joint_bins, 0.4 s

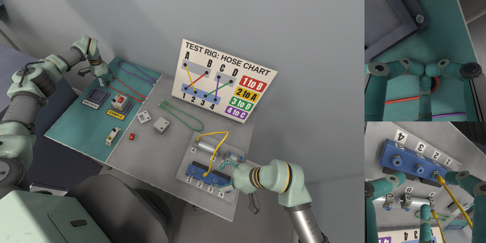R joints 77 45 -76 104 -112 101 96, 462 -161 130, -13 34 -93, -30 88 36, 65, tips 0 -41 146, 35 20 147, -35 20 147. L joints 60 61 -62 46 -130 97 62, 478 632 5, 0 0 -100, -31 95 0, 4, tips 0 9 135, 10 -5 135, -8 -5 135. Torso joints 380. Base. Camera 244 -63 765, 40 25 -88, 66 -75 9

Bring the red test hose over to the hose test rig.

128 128 128 128 128 128 128 117 128 128 128 128 128 128 128 128 128 135 133 125 137 125 137 128 0 128 123 124 121 132 123 135 132 124 128 128 128 128
